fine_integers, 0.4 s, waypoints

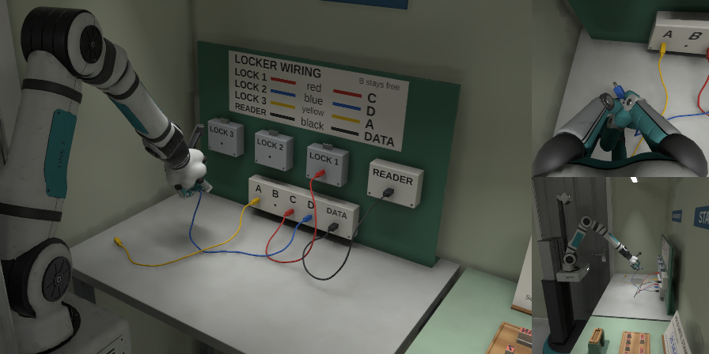R 686 164 140, 66 17 -73, -52 -59 -61, 15, tips 0 20 121, -21 6 83, 11 7 142, -11 8 142, 11 14 100. Base. Camera -394 -711 788, 77 48 -41, 53 -85 1
68621,16437,14048,-23260,10624,-7868,1525,0,1973,12134,-2087,595,8295,1118,724,14181,-1121,810,14197,1125,1358,10040,0,0,0

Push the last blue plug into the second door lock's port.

69305,14977,14848,-23050,11516,-8534,114,0,2688,10961,-1957,641,9185,-207,456,13575,206,526,13603,1716,925,9509,-1,1,1
